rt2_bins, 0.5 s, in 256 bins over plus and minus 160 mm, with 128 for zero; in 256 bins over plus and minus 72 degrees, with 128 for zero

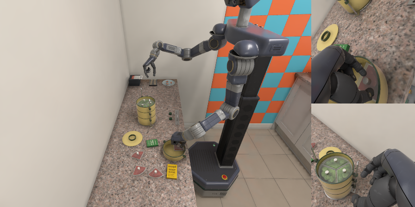R 564 -119 321, -20 42 -88, 90 44 0, 22, tips 15 21 124, 15 72 125, 7 43 74, -10 40 66, -21 39 60. L 376 310 41, 0 0 -100, -79 62 0, 14, tips 15 -26 124, 15 -68 126, 6 -43 74, -10 -40 66, -21 -39 60. Base. Camera 474 1012 872, 4 -81 -58, -100 -3 -3

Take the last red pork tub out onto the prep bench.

0 128 128 128 128 128 128 197 128 128 128 128 128 128 128 128 128 128 128 128 128 128 128 128 128 127 128 128 128 243 127 123 128 128 133 128 128 128 128 128 128 128 128 128 128 128 128 128
